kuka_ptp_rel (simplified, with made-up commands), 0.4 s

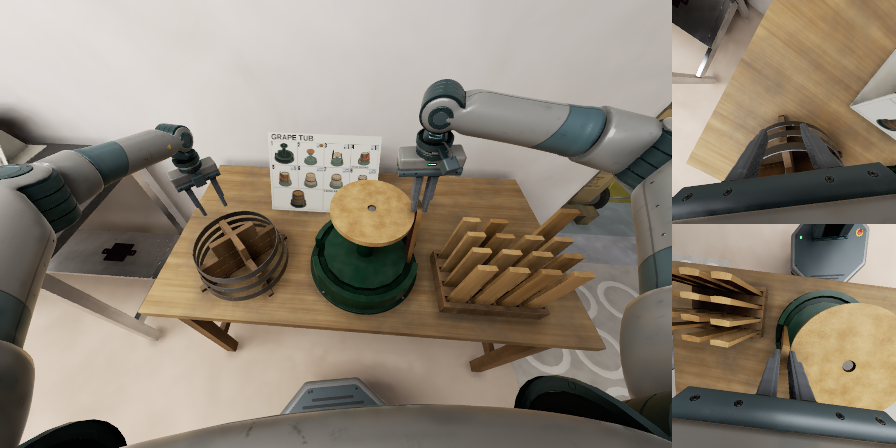R joints 85 46 -85 114 85 -98 -103, 548 -253 308, -1 -10 -99, 16 98 -10, 14. L joints 78 34 -96 54 -88 75 53, 742 366 144, -4 -3 -100, 55 -84 0, 60. Torso joints 788. Base. Head -5 52. Camera 131 -6 786, 62 -5 -79, -8 -100 0

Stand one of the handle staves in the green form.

R: PTP_REL {A1 0.03, A2 -0.11, A3 -0.04, A4 0.08, A5 -0.06, A6 -0.09, A7 0.19}
R: GRIP(36.4)
L: PTP_REL {A1 0.03, A2 0.10, A3 -0.01, A4 0.20, A5 -0.03, A6 -0.02, A7 0.10}
